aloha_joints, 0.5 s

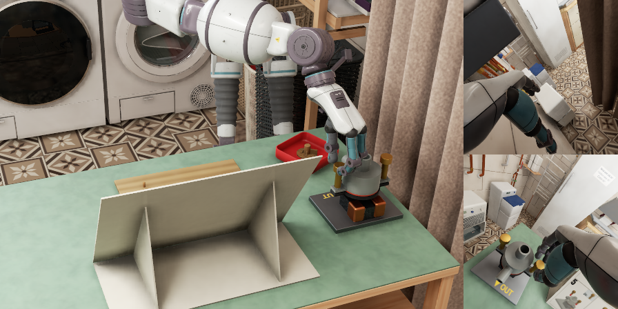R joints 95 21 -83 76 56 -59 37, 879 45 146, 1 -2 -100, 92 39 0, 25, tips 21 35 153, 35 81 155, 9 81 154. L joints 34 46 37 87 49 -95 -27, 572 775 200, 0 0 -100, -100 0 0, 119, tips 21 13 152, 30 -130 154, 6 -130 154. Torso joints 516. Camera 2231 -368 1035, -84 11 -53, 12 99 2
[0.600, 0.803, 0.644, 1.516, 0.853, -1.658, -0.475, 1.00, 0.021, 0.013, 0.152, 0.030, -0.130, 0.154, 0.006, -0.130, 0.154, 1.664, 0.373, -1.450, 1.329, 0.978, -1.030, 0.645, 0.21, 0.021, 0.035, 0.153, 0.035, 0.081, 0.155, 0.009, 0.081, 0.154, 0.516]

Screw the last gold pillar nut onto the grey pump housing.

[0.600, 0.804, 0.645, 1.518, 0.854, -1.660, -0.474, 1.00, 0.021, 0.013, 0.152, 0.030, -0.130, 0.154, 0.006, -0.130, 0.154, 1.651, 0.381, -1.408, 1.226, 1.336, -0.918, 0.002, 0.15, 0.021, 0.038, 0.153, 0.034, 0.078, 0.155, 0.009, 0.076, 0.155, 0.515]
